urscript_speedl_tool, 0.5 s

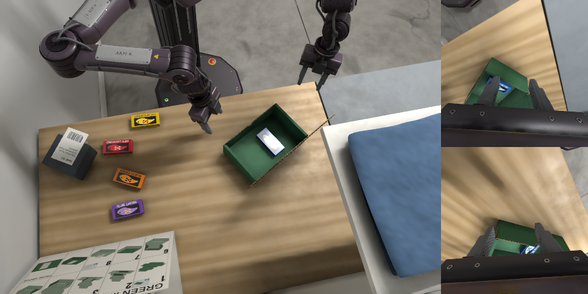R -16 937 419, 26 96 -12, 41 0 91, 70. L 290 882 524, -11 96 -27, 94 1 -33, 51. Base. Camera 1054, 1 94 33, 100 -1 0

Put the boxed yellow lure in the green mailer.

speedl(in_tool([0.266, -0.064, -0.078, -0.18, 0.01, -0.61]), a=5) # right
rq_move(93) # right
speedl(in_tool([0.000, 0.000, 0.000, 0.00, 0.00, 0.00]), a=5) # left
rq_move(138) # left
set_base([0.000, 0.000, 0.000])
